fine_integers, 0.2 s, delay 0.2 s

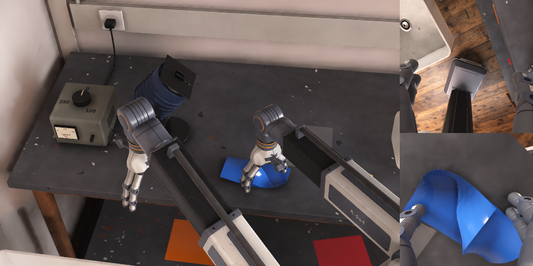R 607 -177 17, 0 3 -100, 12 99 3, 115, tips 0 -67 145, 12 65 146, -12 65 147. L 615 189 259, 0 0 -100, 28 -96 0, 126, tips 0 75 145, 12 -74 147, -12 -74 147. Camera -282 581 1453, 59 -36 -73, -57 -82 -6
60684,-17698,1741,-1927,-31303,-512,11500,0,-6696,14527,1152,6508,14644,-1151,6519,14662,61452,18916,25868,31080,4429,30,12610,0,7515,14544,1151,-7408,14653,-1152,-7408,14653

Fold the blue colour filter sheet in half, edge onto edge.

60600,-18267,1652,-2037,-31288,-779,9515,0,-5185,14772,1151,5375,14824,-1152,5432,14841,61450,18908,25876,31082,4430,26,12610,0,7516,14543,1152,-7410,14652,-1151,-7410,14652
